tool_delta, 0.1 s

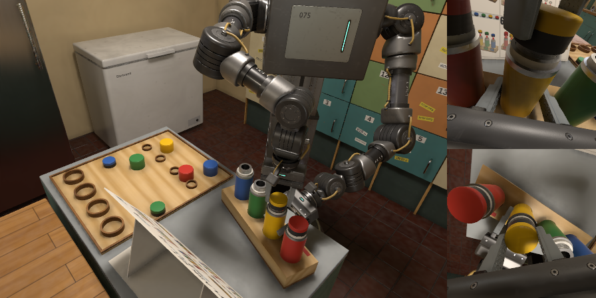R 175 596 618, 1 100 0, -95 1 30, 50. L 176 695 618, -83 37 -42, -45 0 89, 58. Base. Camera 1550, 2 57 82, 100 -3 0

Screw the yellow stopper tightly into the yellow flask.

R500500501499501562490 L500500500500500500490 B500500500
